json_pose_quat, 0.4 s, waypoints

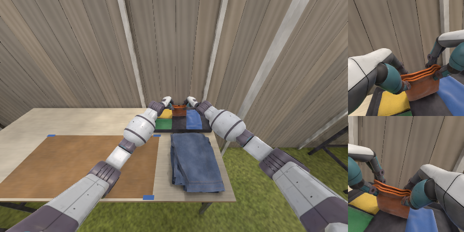R 890 -91 952, 37 39 -84, 92 0 40, 4, tips 21 49 154, 30 73 156, 6 75 154. L 890 9 954, 37 -39 -84, -92 0 -40, 3, tips 20 -48 154, 30 -71 156, 6 -71 155. Base. Head 0 42. Camera 122 0 1548, 74 0 -67, 0 -100 0
{"right": {"position": [0.890, -0.091, 0.952], "rotation": [0.004, 0.649, 0.707, 0.280], "gripper": 0.004, "thumb": [0.021, 0.049, 0.154], "index": [0.030, 0.073, 0.156], "middle": [0.006, 0.075, 0.154]}, "left": {"position": [0.890, 0.009, 0.954], "rotation": [0.004, -0.650, 0.707, -0.279], "gripper": 0.003, "thumb": [0.020, -0.048, 0.154], "index": [0.030, -0.071, 0.156], "middle": [0.006, -0.071, 0.155]}, "base": [0.000, 0.000, 0.000], "head": [-0.001, 0.732]}

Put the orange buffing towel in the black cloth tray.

{"right": {"position": [0.843, -0.092, 0.890], "rotation": [-0.017, 0.656, 0.708, 0.263], "gripper": 0.000, "thumb": [0.023, 0.067, 0.148], "index": [0.029, 0.057, 0.151], "middle": [0.006, 0.072, 0.153]}, "left": {"position": [0.842, 0.007, 0.891], "rotation": [-0.014, -0.657, 0.706, -0.262], "gripper": 0.000, "thumb": [0.023, -0.067, 0.147], "index": [0.029, -0.056, 0.151], "middle": [0.006, -0.067, 0.153]}, "head": [-0.001, 0.731]}
